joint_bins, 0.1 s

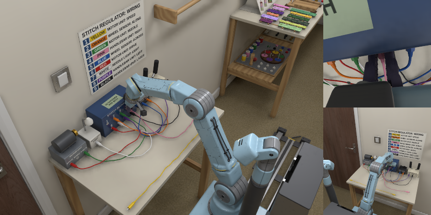R joints 8 25 7 82 -21 65 -18, 647 -29 933, 31 0 -95, -1 -100 0, 11. Torso joints 310. Base. Camera -134 749 1939, 44 -59 -67, -80 -59 -1

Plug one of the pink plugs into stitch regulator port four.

128 128 128 127 128 129 128 0 128 128 128 128
